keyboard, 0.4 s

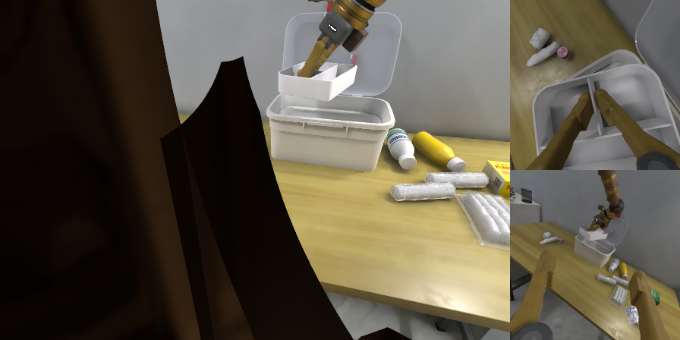R 215 2 57, -19 15 97, 98 -5 20, 100. L 105 125 566, -45 84 30, 56 0 83, 1. Head 60 32. Camera 306, -1 53 85, 100 2 0

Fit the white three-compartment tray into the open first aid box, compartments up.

R> f13 w1 L> f1 x1
